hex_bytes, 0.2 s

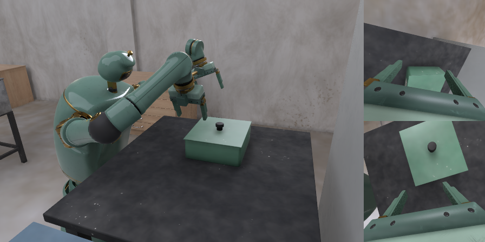R 24 344 893, 18 92 34, 89 0 -45, 90. L 125 354 1248, 34 93 -14, 86 -37 -35, 109. Base. Camera 546, -1 38 92, 100 3 0

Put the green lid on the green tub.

7B67D67DC8007F38032AB80080080080080080002C800800800
